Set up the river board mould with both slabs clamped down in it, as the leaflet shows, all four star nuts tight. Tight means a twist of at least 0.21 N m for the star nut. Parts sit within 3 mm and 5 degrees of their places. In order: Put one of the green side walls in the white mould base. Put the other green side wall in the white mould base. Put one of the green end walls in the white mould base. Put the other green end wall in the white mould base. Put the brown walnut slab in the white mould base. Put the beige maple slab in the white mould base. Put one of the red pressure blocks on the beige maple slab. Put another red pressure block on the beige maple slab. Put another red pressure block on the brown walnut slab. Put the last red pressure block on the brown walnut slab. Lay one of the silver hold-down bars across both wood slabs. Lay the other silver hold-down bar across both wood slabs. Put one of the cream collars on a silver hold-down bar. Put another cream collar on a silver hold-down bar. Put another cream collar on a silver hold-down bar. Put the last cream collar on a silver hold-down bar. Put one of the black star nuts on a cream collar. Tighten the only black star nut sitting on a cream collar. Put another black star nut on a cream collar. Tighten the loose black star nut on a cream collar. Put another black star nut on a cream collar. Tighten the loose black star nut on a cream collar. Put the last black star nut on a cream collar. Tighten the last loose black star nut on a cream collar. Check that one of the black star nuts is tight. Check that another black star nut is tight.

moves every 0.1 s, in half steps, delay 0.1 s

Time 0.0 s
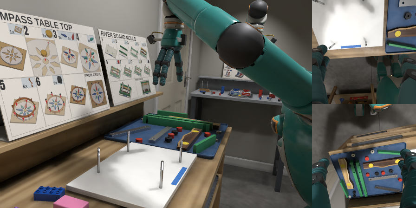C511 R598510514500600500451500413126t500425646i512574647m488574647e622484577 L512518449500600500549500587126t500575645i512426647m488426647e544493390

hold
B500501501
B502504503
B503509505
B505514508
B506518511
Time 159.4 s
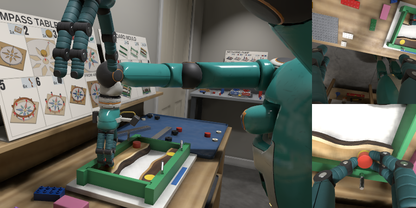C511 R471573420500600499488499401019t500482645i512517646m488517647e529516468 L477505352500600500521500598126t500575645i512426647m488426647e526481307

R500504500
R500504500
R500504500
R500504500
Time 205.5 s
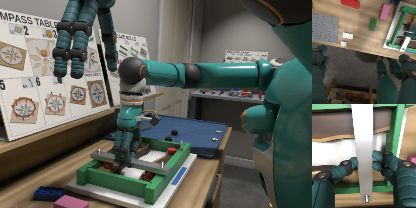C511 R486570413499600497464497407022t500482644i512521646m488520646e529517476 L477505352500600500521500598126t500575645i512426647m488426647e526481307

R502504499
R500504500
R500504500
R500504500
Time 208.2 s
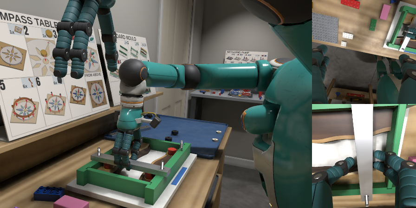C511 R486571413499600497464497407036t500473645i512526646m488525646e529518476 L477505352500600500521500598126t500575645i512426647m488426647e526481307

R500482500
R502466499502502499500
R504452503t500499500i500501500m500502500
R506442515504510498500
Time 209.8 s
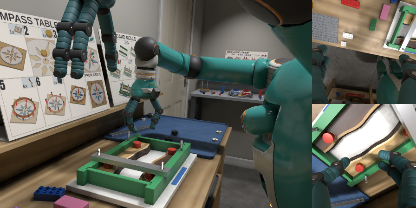C511 R494555445499600500413499451053t500465645i512534646m488534646e536510503 L477505352500600500521500598126t500575645i512426647m488426647e526481307

R511500553500532500500t500496500i500503500m500503500
R510500551500532500500
R512498550500532500500t500496500i500503500m500503500
R513498552502534499500e528492537
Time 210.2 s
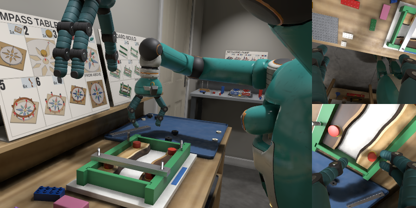C511 R496555456499600500403499474059t500461645i512537646m488537646e541511513 L477505352500600500521500598126t500575645i512426647m488426647e526481307

R511500553502534499500t500496500i500504500m500504500
R511500553500532500500
R515502555499532498500t500497500i500504500m500504500
R513500556500532500500t500496500i500504500m500504500
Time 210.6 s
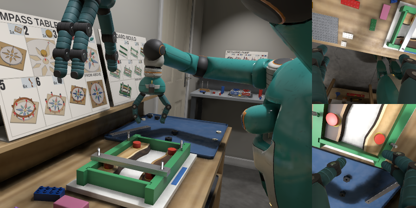C511 R499555468500600500400500500066t500458645i512541646m488541646e548510521 L477505352500600500521500598126t500575645i512426647m488426647e526481307

R510504555500532500500i500504500m500504500
R509508554500534500500t500494500i500506500m500506500
R509510552500534500500t500497500i500504500m500504500
R506514551500532500500t500492500i500508500m500508500
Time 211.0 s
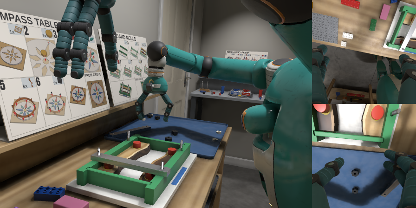C511 R502556481500600500403500526076t500453645i512546646m488546646e555510529 L477505352500600500521500598126t500575645i512426647m488426647e526481307

R506516551500532500500t500497500i500503500m500503500
R504516552500532500500t500490500i500510500m500510500
R503516555502532499500t500498500i500502500m500502500
R503520555502532499500t500491500i500510500m500510500e528496519
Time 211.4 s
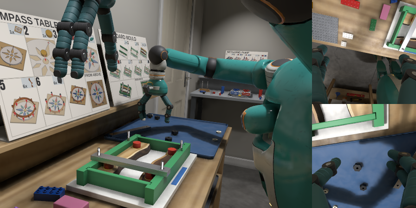C511 R503559492500600500413500549090t500446645i512553647m488553647e562511535 L477505352500600500521500598126t500575645i512426647m488426647e526481307

R502524553500532500500t500499500i500501500m500501500
R500540552500530500500t500491500i500509500m500509500
R496556545500526500500t500496501i500501500m500501500
R494562528500516500500t500490500i500510500m500510500
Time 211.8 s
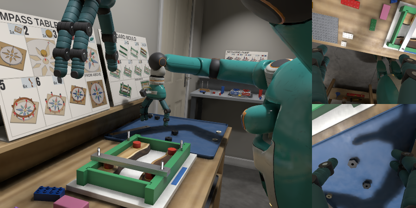C511 R503567504500600500427500568102t500440645i512559647m488559647e568512539 L477505352500600500521500598126t500575645i512426647m488426647e526481307

R491554509t500496501i500502500m500502500
R494540501t500492500i500510500m500510500
R496522502t500492500i500510500m500510500
R498510501t500492500
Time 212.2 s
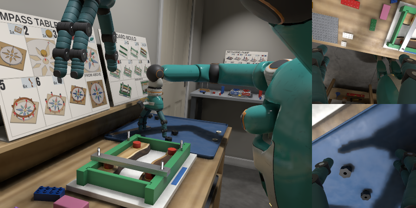C511 R501577506500600500430500571118t500431646i512567647m488567647e568517539 L477505352500600500521500598126t500575645i512426647m488426647e526481307

hold
Rt500498500m500501500
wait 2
Rt500496498i500505498m500505498
Rt500486491i500514492m500514492
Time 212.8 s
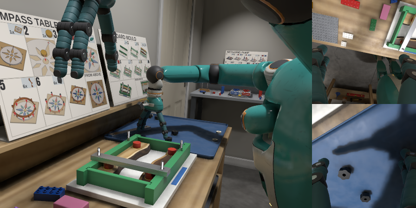C511 R501578506500600500430500571126t500425646i512574647m488574647e568518539 L477505352500600500521500598126t500575645i512426647m488426647e526481307

Rt500478484i500523486m500523486
Rt500477482i500524484m500524484
hold
Ri500509493m500509493
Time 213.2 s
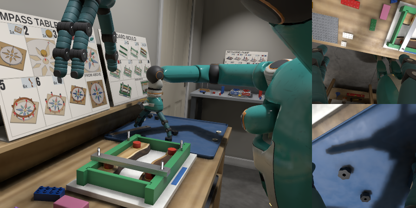C511 R501578506500600500430500571126t500403630i512597633m488597633e568518539 L477505352500600500521500598126t500575645i512426647m488426647e526481307

hold
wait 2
R499502503
R496504506
R495506507
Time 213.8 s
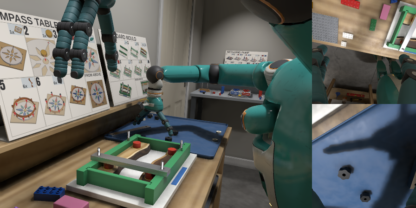C511 R501578507500600500430500571126t500398626i512602629m488602629e568518539 L477505352500600500521500598126t500575645i512426647m488426647e526481307

R494508505
R492508506
R492506506
R495504507
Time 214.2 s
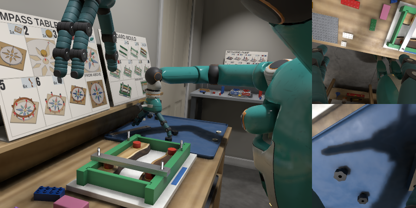C511 R500580508500600500430500571126t500398626i512602629m488602629e568519539 L477505352500600500521500598126t500575645i512426647m488426647e526481307

R495506507
R495506507
R494506505
R492504506
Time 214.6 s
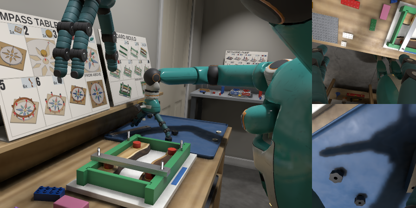C511 R498581510500600500430500571126t500398626i512602629m488602629e567519538 L477505352500600500521500598126t500575645i512426647m488426647e526481307

R493504508
R495504507
R494506505
R492506506
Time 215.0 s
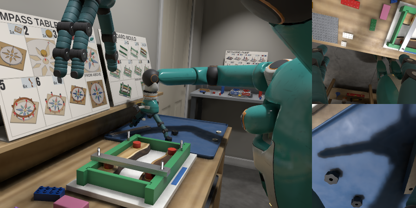C511 R497582511500600500430500571126t500398626i512602629m488602629e567520538 L477505352500600500521500598126t500575645i512426647m488426647e526481307

R492504506
R493502508
R493502508
R493502508
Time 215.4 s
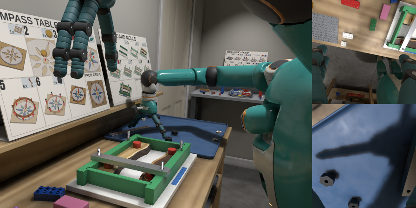C511 R495583513500600500430500571126t500398626i512602629m488602629e566521537 L477505352500600500521500598126t500575645i512426647m488426647e526481307

R491502509
R492500506
R492500506
R493502508
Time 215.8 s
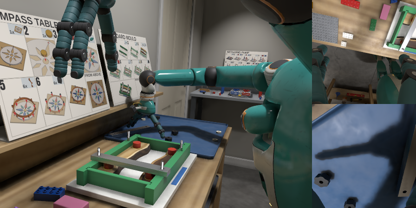C511 R494583514500600500430500571126t500398626i512602629m488602629e565521536 L477505352500600500521500598126t500575645i512426647m488426647e526481307

R491502509
R491502509
R493502508
R493502508
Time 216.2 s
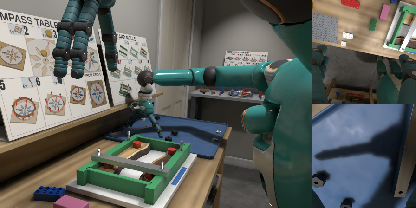C511 R492584516500600500430500571126t500398626i512602629m488602629e564521536 L477505352500600500521500598126t500575645i512426647m488426647e526481307

R493502508
R494504505
R496508502
R498510501
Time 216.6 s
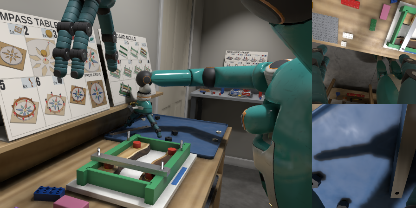C511 R490584518500600500430500571126t500398626i512602629m488602629e563522535 L477505352500600500521500598126t500575645i512426647m488426647e526481307

R498512501
R500510500
R500508500
R500506500
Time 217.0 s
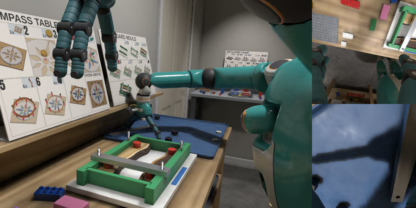C511 R490587518500600500430500571126t500398626i512602629m488602629e562523535 L477505352500600500521500598126t500575645i512426647m488426647e526481307

R500506500
hold
R498504501
R500506500
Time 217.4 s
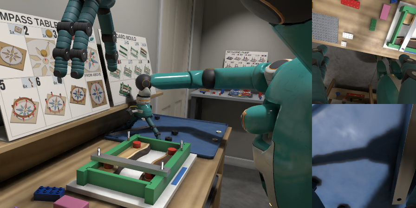C511 R490588518500600500430500571126t500398626i512602629m488602629e562523535 L477505352500600500521500598126t500575645i512426647m488426647e526481307

R500506500
R500504500
hold
hold
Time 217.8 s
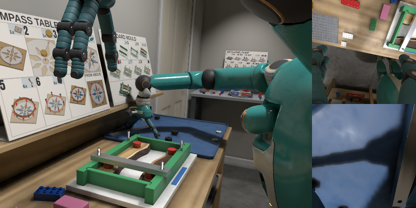C511 R490589518500600500430500571126t500398626i512602629m488602629e562524534 L477505352500600500521500598126t500575645i512426647m488426647e526481307

hold
R502496499t500501501i500499501m500499501
R504492498t500505504i500496503m500496503
R503490496t500503503i500497502m500496502
R503492496t500505504i500491505m500491505
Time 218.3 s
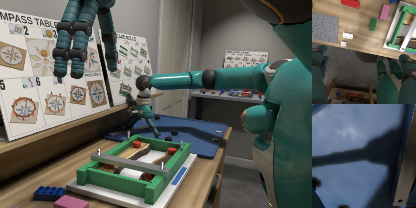C511 R490588518500600500430500571126t500399627i512601630m488601630e563524535 L477505352500600500521500598126t500575645i512426647m488426647e526481307

R503494496t500505505i500496502m500497502
R503496496t500506505i500492504m500502499
R503494496t500506504i500503498
R504494495t500507505e502490504
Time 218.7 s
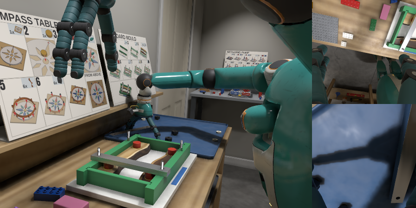C511 R491587517500600500430500571126t500405632i512595633m488596633e563523535 L477505352500600500521500598126t500575645i512426647m488426647e526481307

Rt500507504i500496502m500495503
Rt500517509i500485509m500486509
Rt500501501i500497501m500498500
Ri500502499m500497501
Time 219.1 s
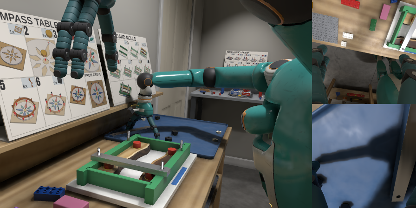C511 R491586516500600500430500571126t500414638i512593634m488594634e563522535 L477505352500600500521500598126t500575645i512426647m488426647e526481307

Rm500496502
Rt500507503i500491505m500487507
Rt500521509i500479510m500478511
Rt500498500i500496503m500501500
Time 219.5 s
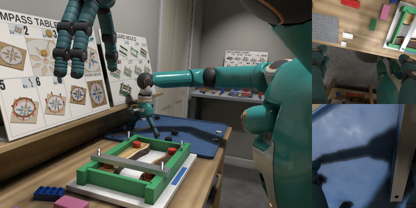C511 R491586516500600500430500571126t500414638i512593635m488589637e563522535 L477505352500600500521500598126t500575645i512426647m488426647e526481307

Rt500498499i500499500m500499500
Rt500486493i500507497m500508496
Rt500493496
Rt500495497
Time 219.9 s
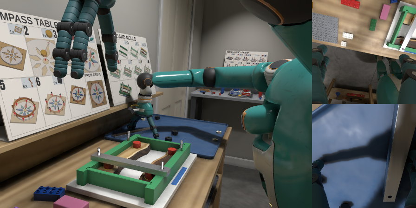C511 R491586516500600500430500571126t500417640i512585639m488584640e563522535 L477505352500600500521500598126t500575645i512426647m488426647e526481307

hold
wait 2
R500496500t500503502i500498502m500497502
R500494500t500505503i500496503m500495503
R500494500t500505503i500495503
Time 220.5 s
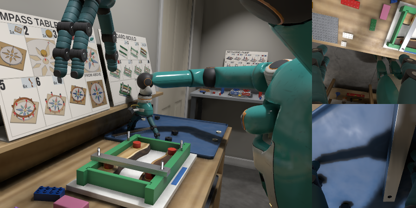C511 R491586516500600500430500571126t500412637i512587639m488587639e563522535 L477505352500600500521500598126t500575645i512426647m488426647e526481307

R500494500t500508505i500491505m500492505
Rt500510506i500489506m500490506
R500496500t500505503i500494503m500496502
Rt500515505i500487505m500488504
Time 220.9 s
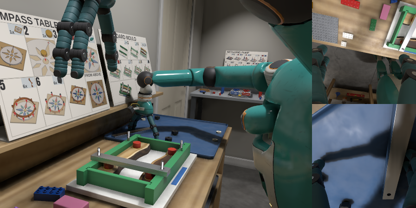C511 R491585516500600500430500571126t500420643i512579643m488579644e563521536 L477505352500600500521500598126t500575645i512426647m488426647e526481307

Rt500525506i500479506m500481505
Rt500532506i500474506m500475506
Rt500526504i500478505m500479505
Rt500530500i500474501m500475502
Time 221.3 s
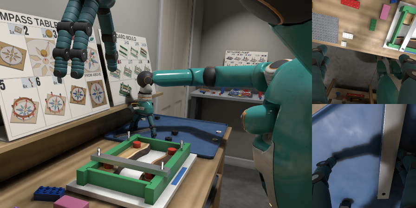C511 R491584516500600500430500571103t500442649i512561649m488562649e563521536 L477505352500600500521500598126t500575645i512426647m488426647e526481307

Rt500519499i500483500m500484501
Rt500475494i500518495m500518495
Rt500461493i500530494m500527495
Rt500466494i500528494m500532493
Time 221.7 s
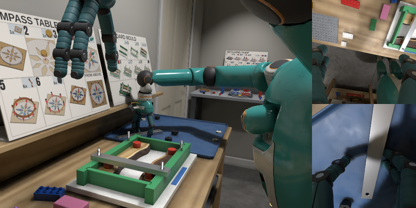C511 R491584516500600500430500571066t500461650i512544651m488543651e563521536 L477505352500600500521500598126t500575645i512426647m488426647e526481307

Rt500489497i500510497m500515496
Rt500508500i500496500m500498499
Ri500493501
Ri500493501m500492501
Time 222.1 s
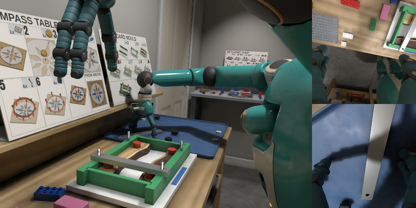C511 R491584516500600500430500571123t500431645i512569646m488571645e563521536 L477505352500600500521500598126t500575645i512426647m488426647e526481307

Ri500499500m500498501
Rt500509501i500494501m500494502
Rt500499500i500498500m500497500
Rt500506502i500491502m500491502
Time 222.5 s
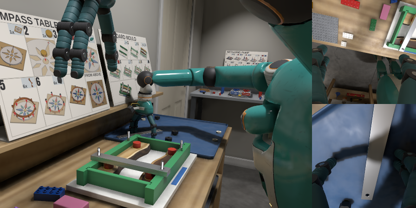C511 R491584516500600500430500571104t500441646i512562647m488563647e563521536 L477505352500600500521500598126t500575645i512426647m488426647e526481307

Rt500518501i500482501m500482501
Rt500501500i500498500m500498500
Rt500510500i500492500m500492500
Rt500493498i500505498m500504498
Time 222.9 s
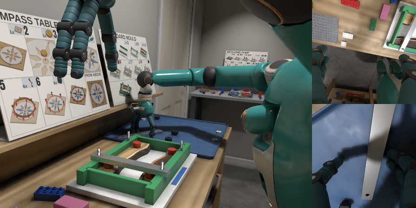C511 R491584516500600500430500571086t500449647i512551648m488552648e563521536 L477505352500600500521500598126t500575645i512426647m488426647e526481307

Rt500506500i500491500m500492500
Rt500496499i500500499m500501499
R499500498t500501499i500501499
Rt500511499i500493500m500493500
